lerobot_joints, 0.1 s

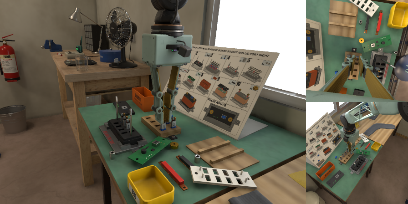R joints 15 55 77 0 47 -105, 934 -240 73, 0 0 -100, -100 0 0, 15. Torso joints 155. Camera 620 -736 325, 46 82 -34, 88 -48 2
{"j1.pos": 14.9, "j2.pos": 55.2, "j3.pos": 77.5, "j4.pos": -0.1, "j5.pos": 47.4, "j6.pos": -104.7, "grip.pos": 9, "t1.pos": 155.0}

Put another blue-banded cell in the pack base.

{"j1.pos": 14.9, "j2.pos": 54.2, "j3.pos": 77.2, "j4.pos": -0.1, "j5.pos": 48.6, "j6.pos": -104.7, "grip.pos": 5, "t1.pos": 155.0}
